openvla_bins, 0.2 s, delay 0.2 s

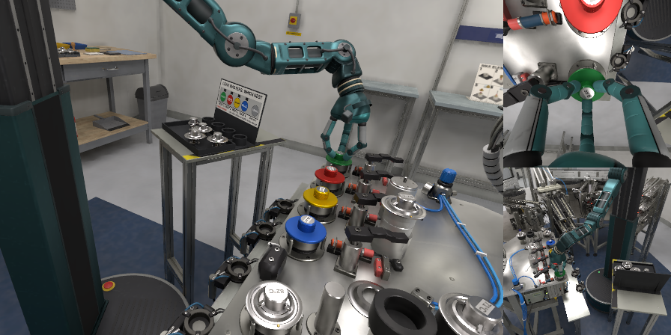R 236 -39 785, -10 90 43, -60 -40 69, 23, tips 0 -20 151, 17 10 151, -17 10 151. Base. Camera 338, 10 -90 -43

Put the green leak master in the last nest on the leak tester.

129 117 123 128 128 128 48 128 126 128 129 129 128 127 129 128 128 128 128
